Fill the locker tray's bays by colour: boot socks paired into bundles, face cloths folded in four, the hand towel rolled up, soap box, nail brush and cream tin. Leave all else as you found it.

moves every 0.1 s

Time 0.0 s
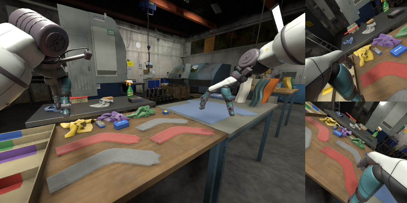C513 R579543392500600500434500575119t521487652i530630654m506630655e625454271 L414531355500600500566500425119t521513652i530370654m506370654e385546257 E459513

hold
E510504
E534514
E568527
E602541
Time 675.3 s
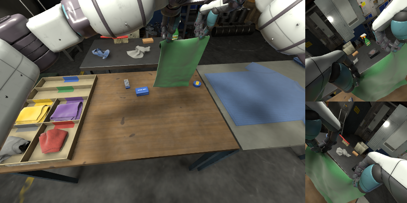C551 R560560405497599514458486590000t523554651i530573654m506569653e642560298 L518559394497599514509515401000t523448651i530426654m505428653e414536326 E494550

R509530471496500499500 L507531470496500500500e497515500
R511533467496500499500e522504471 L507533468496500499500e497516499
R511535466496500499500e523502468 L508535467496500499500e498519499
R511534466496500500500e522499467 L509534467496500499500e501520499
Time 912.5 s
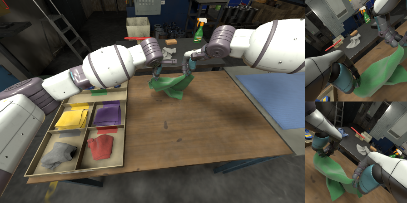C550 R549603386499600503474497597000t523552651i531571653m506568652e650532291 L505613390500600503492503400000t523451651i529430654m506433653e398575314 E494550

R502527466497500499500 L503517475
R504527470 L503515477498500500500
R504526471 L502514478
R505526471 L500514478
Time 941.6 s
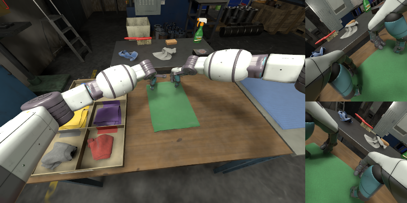C550 R542647418500600501473499596033t522533652i530586654m506588653e625550317 L499647410501600501492501400032t522466652i530414654m506412653e405588312 E494550

Rt502521495i500486497m500493499 L500504500t502478495i500515497m500509499
Rm500493499 Lt501485496m500508499
R501503500t500506499i500494499 Lt500496500i500505500m500505500
R501503500t499497502i500500501m500498501 L500503500t499505502i500499501
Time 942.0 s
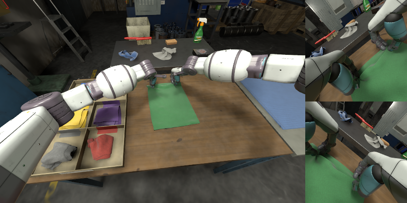C550 R542648418500600501473499596009t523548649i530575652m506581652e625550317 L499647410501600501492501400007t523451649i530426652m506420652e405588312 E494550

Rt499493503i500502502 Lt499508503i500498502
R501504500t499493503i500503502 L500504500t499507502i500497501m500501501
Rt499494502m500499501 Lt499506502i500497501
Rt499494502 Li500497501m500500501
Ri500502501m500500501 Lt499504501i500497501
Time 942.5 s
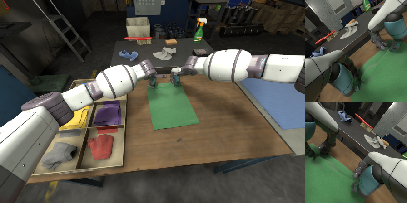C550 R541648418500600501473499596015t522543651i530576653m506580654e625550317 L499647410501600501492501400016t522458652i530424653m506421653e405588312 E494550

Rt499493502i500505501m500502501 Lt500506501i500495501m500498501
Rt499490502i500507501m500504501 L500505500t500508501i500493501m500496501
R502505500t499490502i500507501 Lt500508501i500493501m500495501
Rt500490502i500506501m500504501 Lt500507501i500493501
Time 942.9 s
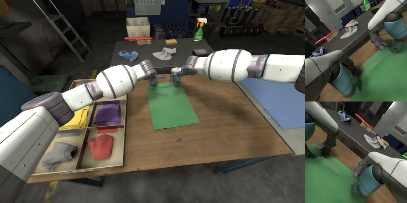C550 R542647418500600501473499596023t522538652i530581654m506582654e625550317 L499647410501600501492501400025t522464652i530420654m506419653e405588312 E494550

R502505501t500490501m500504501 L500504501t500506501i500494501m500495502
R501505501t500491501i500504501 Lt500505501i500495501
Rt500492501 L500505501t500504501i500496501
R501504500t500499500i500501500m500501500 Lt500499501i500501501m500501501
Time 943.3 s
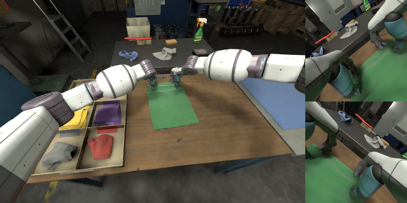C550 R542647418500600501473499596033t521531653i530585655m506585654e625550317 L499647410501600501492501400033t521469653i530416654m506416654e405588312 E494550

Rt500506499i500497499m500498499 L500505500t500493499i500503499m500501500
Rt501513498i500493498m500496499 Lt501485497i500508498m500504499
R501505501t501518496i500489498m500494499 L500505500t501482495i500510497m500505498
Rt502523493i500486496m500493498 Lt502479494i500513497m500507499
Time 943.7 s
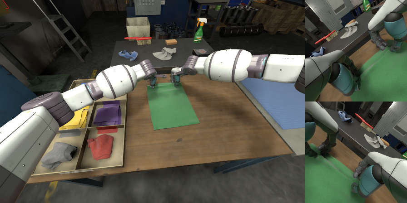C550 R542648418500600501473499596012t522545650i530576653m506580653e625550317 L499647410501600501492501400010t522453650i530424652m506421652e405588312 E494550

Rt502519494i499488497m500493498 Lm500505499
Rt502514495i499490497m500494498 Lt501488496i499509497m500505499
Rt501511496m500495499 Li499509497m500505499
R501504500t501509497 L500504500t501492497i500508498m500504500
Rt501506498i500492498m500498500 Lt501495499i500506499
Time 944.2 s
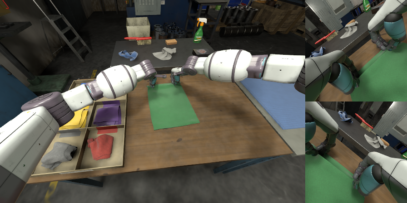C550 R541648418500600501473499596001t522552649i529573652m506574652e625550317 L500648410501600501492501400002t523449649i530427652m506425652e405588312 E494550

Rt501503500i500495499m500499501 L500505500t500497500i500504500m500502501
Rt500500501i500497500 Lt500500501i500502500
R502505500t500503500i500495499m500498500 Lt500498500i500504499m500502500
Lt500499500i500503499m500502500
Rt501510497i500490497m501495499 L500505500t500493498i500507498m500504499
Rt501511496 Lt501490496i500509497m500505499
R501505500t502515494i500487495m500494498 Lt501484494i499513496m501507498
R501504500t502517493i500485495m500493498 Lt502482493i499514495
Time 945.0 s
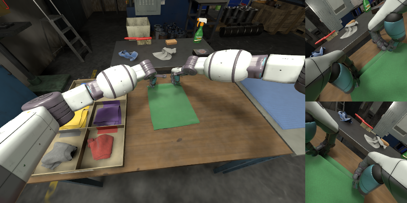C550 R542647418500600501473499596000t523552650i530572653m506573653e625550317 L500647410501600501492501400001t523449650i530428653m506427653e405588312 E494550

Lm500507498
Rt502517493 Lt502481492i500515494m500506498
Rt502519492i499485494m500494497 Lm500506498
Rm500493497 Lt502480492
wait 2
Ri500484494 Li499516494m500506498
R502504500 L500503499
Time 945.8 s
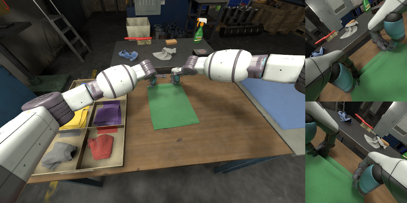C550 R541647418500600501473499596000t523552650i530571654m506570653e625550317 L500647410501600501492501400000t523449651i530428654m506430653e405588312 E494550

R502501499 L500501499
R502497498 L499497499t502480492m501506498
R502492498 L499492499
R501488498t502520492 L500488498i500517494
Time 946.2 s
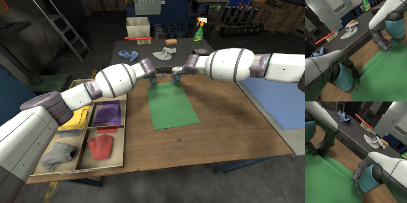C551 R542645417500600501473499596000t523557649i530566652m506568652e626549315 L499645409501600501492501400000t522447651i530428654m506434652e405587312 E494550

R500486498499501500500m501495498 L501486498499500501500t502479492m500505498
R500487497 L501486498t503481492i499518493m500503499
R500487497i499488495 L500486498i499518493
R501487497m500495498 L500488498m500503499
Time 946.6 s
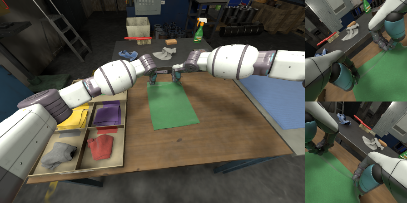C551 R542640416500600500474500597000t523557649i530567652m506568652e627547315 L499639408500600500492500400000t521441649i531433653m506435652e404585313 E494550

R501487497e503490498 L500487499t504486494
R500500500 L500500500t500511505i499497502m500496503
Lt500508505i499500502m500499503
Lt500506503i499502501m500501502
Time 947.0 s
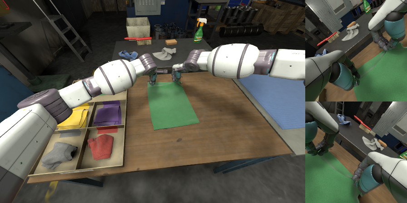C550 R542639416500600500474500597000t523557649i530567653m506567652e627546315 L500639408500600500492500400000t521449653i530431655m506433654e404585313 E494550

Lt501500500i499503499m500501500
Lt502486495i499510496m500504498
Lt503476490i499516493m500507496
Lt504473488i499518492m501508496
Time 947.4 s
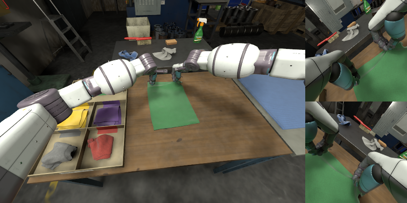C550 R542639416500600500474500597000t523557649i530567653m506567652e627546315 L499639409500600500492500400000t520445652i529434654m506437653e404585313 E494550

Lt504475489
hold
R500504501 L500501500t504481492i501515494m500504498
R500507503 L500501501t503493498i502508498m499500500
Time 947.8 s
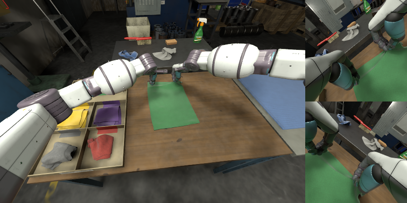C550 R542640416500600500474500597000t523557649i530567653m506567652e627546315 L500639409500600500492500400000t520445652i529434654m506436653e404585313 E494550

R501512505 Lt502507501i501498500m499494501
R501514506t502514494 L500501502t501506501i501499500m500497501
R501512506501500500500t501509497i500491497m500497499 L500501503t501508501i500496500m500494501
R500507505t501507498i500493498m500498500 L500501503t501503501i500498501m500498501
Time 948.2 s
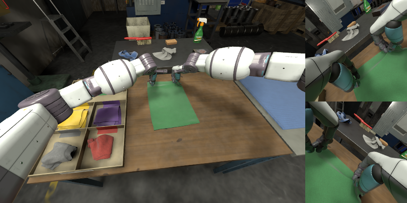C551 R542645418500600500474500597000t522557650i530567653m506567652e626549316 L499640409500600500492500400001t521453653i530431655m506431654e405585313 E494550

R499503504500499500500t500503499i500495498m500501500 L500500503t500505500i500496500m500495500
R499501503t500496501i499499500m500502501 L499500504t500501500i500499500m500499500
R499500503499500500500t499486503i500507501m500507501 L499500505500500499500t500504500i500496500m500496500
R500500502t499489503i500505502m500504502 L499500505499500499500t500501500i500499500m500499500
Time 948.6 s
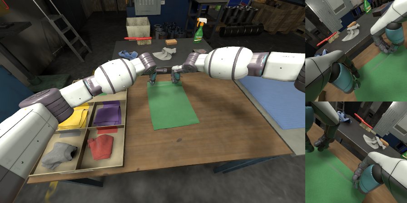C550 R542645420500600499474501596002t522548652i530570654m506571654e624549317 L499639411501600499492500400008t521456653i530428655m506427654e405585313 E494550

R500499502t500489502i500507501m500506501 L499500505t500504500i500496500m500496500
R501498501499500500500t500496501i500502501m500502501 L499499504t500501500i500499500m500499500
R500495500t500495500i500504500m500504500 L500499503499500500500t500504500i500496500m500497500
R500492501t500499500i500501500m500501500 L500498503t500501500i500499500m500499500
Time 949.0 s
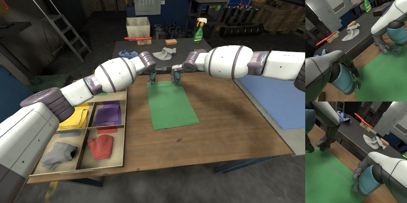C551 R542644420500600498474502596014t521541653i530575655m506576655e624549317 L499639413501600498492498400014t521459653i530425655m506425654e406584314 E494550

R500488501t500496500i500504500m500503500 L499496503t500504500i500496500m500496500
R501485501499500500500t500499500i500501500m500501500 L499494503t501501500i500499500m500499500
R500485501t500496500i500504500m500504500 L499494503499500500500t501504500i500496500m500496500
R499487501t500494500i500506500m500507500 L500495502t500506500i500494500m500494500
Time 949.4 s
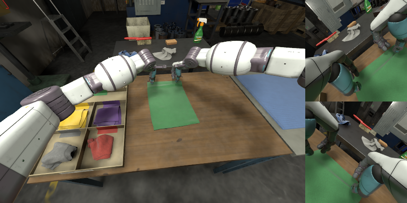C550 R542638420500600498474502596020t521538653i530579655m506579655e625546317 L499637414501600497492497400021t522462653i530421655m506421654e407583315 E494550

R499494500t500490500i500509500m500509500 Lt500509500i500491500m500491500
Rt500489500i500510500m500510500 L500499501t500511500i500490500m500490500
Rt500489500i500511500m500511500 Lt500511500i500489500m500489500
R500500500t500489500i500511500m500511500 Lt500511500i500489500m500489500
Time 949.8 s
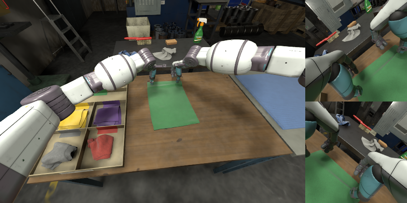C551 R542637420500600497474503596047t521525653i530592655m506592655e625546317 L499637414501600497492497400046t521475653i530408655m506408654e407583315 E494550

Rt500489500i500511500m500511500 Lt500511500i500489500m500489500
Rt500489500i500511500m500511500 Lt500512500i500489500m500489500
Rt500489500i500511500m500511500 Lt500512500i500489500m500489500
Rt500492500
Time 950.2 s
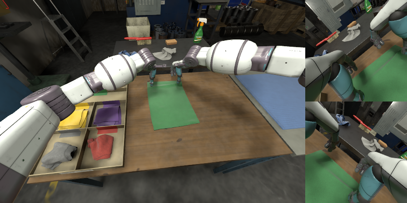C550 R542637420500600497474503596074t521511653i530606655m506606655e625546317 L499637414501600497492497400075t521489653i530394655m506394654e407583315 E494550

hold
hold
R502502500t501501500i500499500m500499500 L502503503t500499500i500501500m500501500
R504505501500500499500t501503500m500498500 L503506506501500500500t500497500m500502500
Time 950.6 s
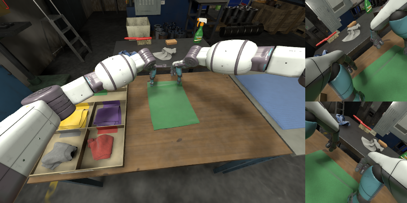C550 R543637420500600497474503596078t521509653i530607655m506608655e625546317 L499637415501600497492497400078t521491653i530393655m506392654e408583315 E494550

R506509501t500504500i500496500m500495500 L506510508t500496500i500504500m500504500
R506511501t500504500i500499500m500499500 L506512508501500501500t501493500m500502500
R505513501501500500500t500511500i500494500m500497500 L505513506t500499500i500501500
R503512501t500501500i500498500m500499500 L502513503t500499500i500501500m500501500e503503501
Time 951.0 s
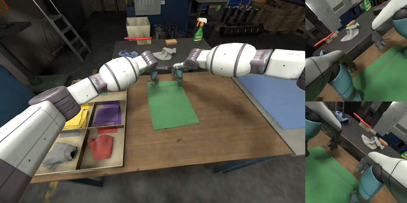C551 R545642421500600498474502596066t522517653i530603655m506604655e625548316 L501642418500600498492498400071t521486653i530396655m506395654e411585316 E494550

R500512500t500498500e498503502 L501512500t500501500
R499511500 L499512499
R499509500 L499509500m500501500
R500507500 L500507500
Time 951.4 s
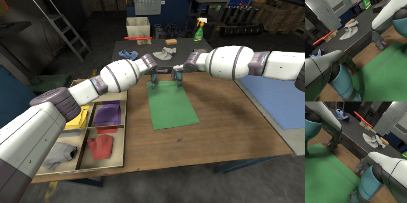C551 R545645420501600498474502596070t521513653i530603655m506604655e624549317 L501646417500600498492498400070t521487653i530396655m506396654e412586315 E494550

L501504500
hold
R500500499
hold
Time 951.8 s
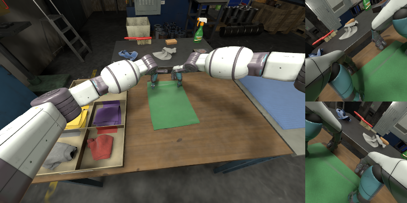C551 R545646420500600498474502596070t521513653i530603655m506604655e624549317 L501646417500600498492498400070t521487653i530396655m506396654e412586315 E494550

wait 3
R500502500 L500501500
R500503500 L500502500
R500504500 L500504500
R500503500 L500504500
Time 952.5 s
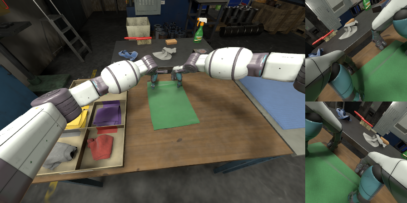C550 R545647420500600498474502596070t521513653i530603655m506604655e624550317 L501647417500600498492498400070t521487653i530396655m506396654e412586315 E494550

R500504500 L500504500
R500504500 L500505500t500501500
R500505500 L500504500
Rt500502500i500499500m500498500 Lt500499500i500502500m500502500
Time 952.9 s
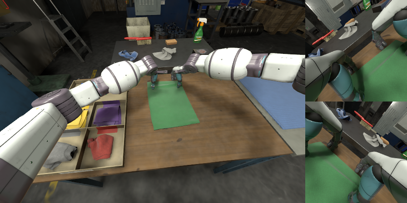C550 R545647421500600499474502596070t521513653i530603655m506604654e624550317 L501647418500600498492498400070t521487653i530396655m506396654e412587315 E494550

Rt500504500i500498500m500499500 Lt500497500m500501500
R501504500t501512499i500493499m500496499 L500505500t501488499i500508499m500504499
Rt501520498i500488499m500493499 Lt501479498i500514499m500507499
Rt502525497i500484499m500491499 L500504500t502474496i500517498m500509499
Rt501520497i500487498m500491499 Lt502478496i500514498m500509499
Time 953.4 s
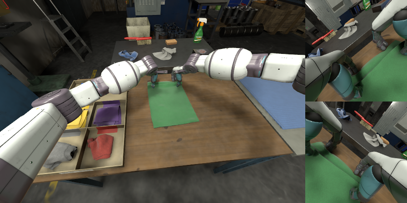C550 R545647421500600498474502596044t522530652i530591654m506597654e624550317 L501647417500600498492498400043t522470652i530409654m506404653e412587315 E494550

Rt501510499i500492499m500492500 Lt501489498i500508499m500508499
Rt500501501m500494500 Lt500500501i500502500m500506500
R500503500t500497502i500499501 Lt499505502i500499501
Rt499496502i500500501m500498501 L499503500t499506502m500502501
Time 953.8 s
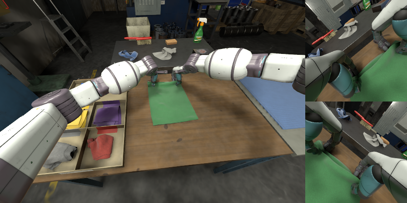C550 R545648421500600498474502596027t522539651i530584653m506588653e624550317 L501648417500600498492498400026t523460650i530416653m506412653e412587315 E494550

Rt499495502m500498501 L500504500t499506502i500499501
Lt499506502i500499501m500501501
R501505500t500495501m500498500 Lt499506502i500498501
Rt500493501i500501501m501500500 Lt499507502i500497501m500499501
Rt500490501i500505501m500503500 Lt499510502i500495501m500497501
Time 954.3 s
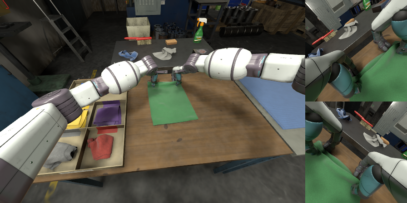C550 R544647421500600498474502596029t522536652i530584654m506586654e624551318 L501647418500600498492498400030t522465652i530415654m506413654e412587315 E494550

Rt500488501i500507500m500505500 Lt499511501i500494500m500495500
R501504500t500489501i500508500 L499505501t499511501i500494500
Rt500490501i500507500 L499505501t500510501i500495500m500496500
Rt500491501m500501500 Lt500509501m500498500
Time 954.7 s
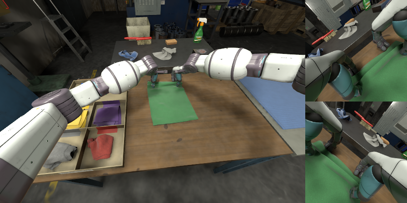C550 R544647421500600498474502596044t521527653i530592654m506591654e624550317 L501647418500600498492498400044t521473653i530409654m506408654e413587315 E494550

Rt500492501i500503501 Lt500508501i500497501m500499500
Rt500499501i500501501m500499500 L499504499t500502501i500499501m500502500
R501505500t500502500i500496500m500497500 Li500499500m501500500
R501505500t501509499 Lt501491499i500505499m500502499
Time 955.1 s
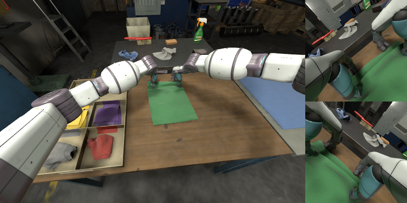C550 R544647421500600498474502596046t521524653i530592655m506589654e624550317 L501647417500600498492498400046t521475653i530407655m506408654e412587315 E494550

Rt502518497i500489498m500495499 L500505501t501482497i500512498m500505499
Rt502526494i500485497m500493498 Lt502474494i500516497m500508498
Rt502525493i500485496m500491497 Lt502476493i500515497m500509498
R500503501t502518495i500489497m500492498 Lt502483495i500511498m500508499
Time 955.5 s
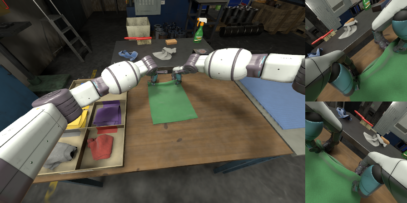C550 R545648420500600498474502596008t523550648i530576651m506581652e624551317 L501648417500600498492498400011t523452648i530423652m506417652e412587315 E494550

Rt501509498i500493499m500494500 Li500508498m500507499
R500502500t500504500i500495500 L499503500t500493499m500505500
R500503500t500501501i500497500 Lt500497500i500505499
R500504500t499498502i500498501m500498501 L500504500t499501501i500503500m500502500
R500505500t499495502i500500501m500499501 Lt499503502i500502501m500501501
Rt499494503i500501501 L500505500t499504502i500500501
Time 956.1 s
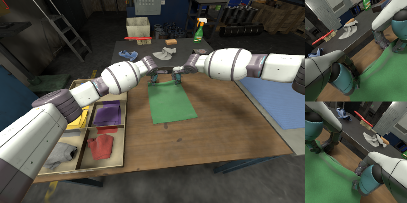C550 R544648421500600499474501596006t523549650i530575653m506577654e624551317 L501648418500600498492498400011t522454651i530423654m506421654e412587315 E494550

Rt499494502 Lt499504502
R501505500t499494502
Rt499493502i500502501m500501500 L499505500t500505501i500499500
Rt499490503i500503501m500502501 Lt499508502i500498501m500499501
Rt499489503i500504501m500503501 Lt499509502i500498501
R501505500t499489502i500504501 L500505500t499509502i500498501
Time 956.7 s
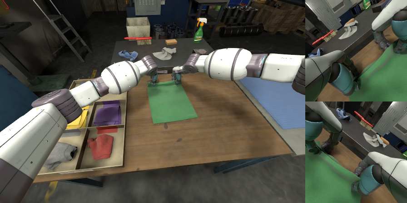C550 R544648421500600499473501596014t522544652i530578654m506579654e624551317 L501647418500600498492498400016t522458652i530422654m506420655e412587315 E494550

Rt499489502i500503501 L500505500t499509502i500498500
R501505500t500494502i500500501m500498500 Lt500504502i500501500m500502500
Rt500499501i500499500m500499500 Lt500500501m500501500
Rt501505499i500497499m500497499 L499505500t501494499i499506499m500503499
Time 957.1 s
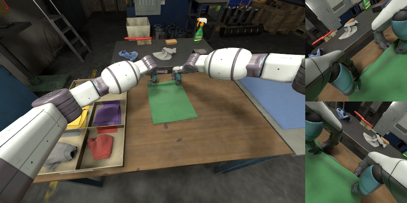C550 R544647421500600498474502596016t521541653i530578655m506578655e624551317 L501647418500600498492498400017t521459653i530422654m506422655e412587315 E494550

R501505500t501510498i500493498m500496499 Lt501487496i499510497m500505498
Rt501511497i500493498m500496498 L500504501t502486496i500510497m500506498
Rt502517494i500489496m500494497 Lt502481494i500512496m500507498
Rt502519493i499488496m500493498 L500504501t502480493i500514496m500507498
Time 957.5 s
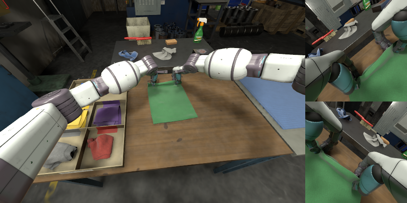C550 R545648421500600498474502596003t522549651i530572653m506573652e624551317 L501647417500600498492498400007t522454651i530427653m506425654e412587315 E494550

Rt502519493i499488496 Lt502479492i499515495m501507497
Lt502479492i499516494m501508497
R501504500t503520492i500487495m501494498 L499505501t502478492
Ri500486495
R501505500t503520492 L499505501500499500500i500516494
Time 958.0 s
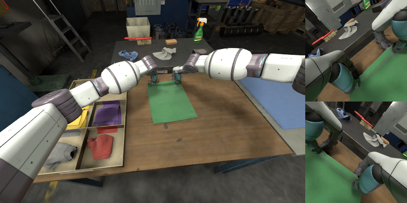C550 R544648421500600498474502596002t522549651i529572653m506572653e624551317 L501647418500600498492498400004t523452651i529427654m506428653e412587315 E494550

Rm500494498 Lm500507497
Rt503521492
Li500517494
Ri500485495m500493497
Lt501479492
hold
Rt502522491 L499505500t501478491
R500504500i499485494 L499503500
R500501499 L499500499
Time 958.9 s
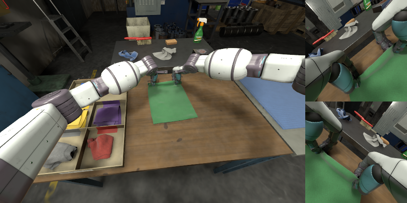C550 R544647421500600498474502596001t522549651i530571654m505571653e624551317 L501647417500600499492499400004t523452651i529427654m506428653e412587315 E494550

R500497498 L499496499
R500493498t503522491 L499492498
R500488497 L499488497
R500485497501500500500 L498487496501501500500i500518493
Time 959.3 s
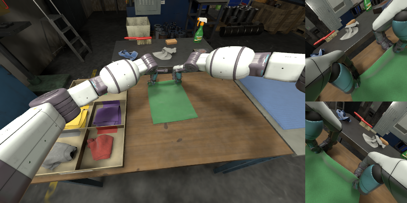C551 R544644419500600498474502596001t522549651i530571654m506571653e625549316 L501644416500600499492499400004t523452652i529427654m506428653e411586315 E494550

R500486496 L498487496
R501487497 L498488496
R501487498e504491498 L500488497
R501486498e504490498 L500489498e497492502
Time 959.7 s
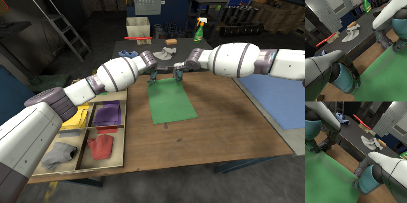C551 R545638418500600499473501596001t522549651i530572654m506571653e627547314 L501638415500600499491499400004t523452652i529427654m506428653e409585314 E494550

R500488497i500484494 L500489498500500501500
R500491498500500500500 L501490498
R500496499 L501495498
hold
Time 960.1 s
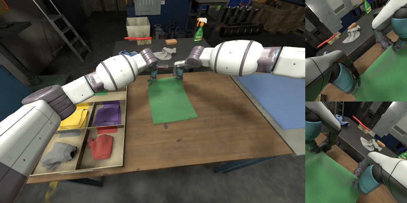C550 R545635418500600499474501596001t522549651i531571654m506571653e628545314 L501635414499600500492500400004t523452652i529427654m506428653e408583315 E494550

Rm501493498
hold
hold
Rt502523491m500494497 L501500499
R500499500 L501499499
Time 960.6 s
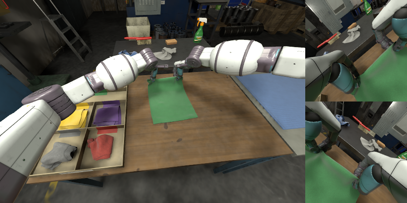C550 R545635418500600499474501596001t522549651i531571654m506570653e628545314 L501635414499600500492499400004t523452652i529427654m506428653e408583315 E494550

R501494497 L502495497
R502488494501500500500 L502488495501500500500
R503478490i499483494m501493497 L504478490
R504471488502500501500e514487489 L505471487502500500500
